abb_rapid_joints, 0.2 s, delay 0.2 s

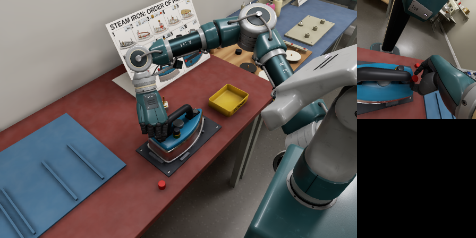R joints 118 38 -118 94 -32 84 80, 444 -87 105, 0 0 -100, -80 60 0, 13, tips 15 27 125, 15 67 126, 7 44 74, -10 41 65, -21 39 60. Torso joints 556. Base. Camera 113 308 707, 38 -57 -72, -83 -56 0
MoveAbsJ [117.6,37.9,-118.1,94.3,-32.2,83.7,79.9], vmax, fine, tool0;
g_MoveTo 13.2;
Set_thumb [14.9,27.0,124.6];
Set_index [15.3,66.9,126.0];
Set_middle [6.6,43.5,73.7];
Set_ring [-9.7,40.7,65.4];
Set_little [-21.5,38.7,59.5];
Set_torso [555.6];
Set_base [0.0,0.0,0.0];

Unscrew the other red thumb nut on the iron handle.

MoveAbsJ [117.5,37.9,-118.1,94.2,-32.2,83.7,79.9], vmax, fine, tool0;
g_MoveTo 0.0;
Set_thumb [15.8,33.8,124.0];
Set_index [16.1,57.2,125.3];
Set_middle [6.5,43.9,73.0];
Set_ring [-9.7,40.9,64.8];
Set_little [-21.3,39.0,58.9];
Set_base [0.1,0.0,0.0];
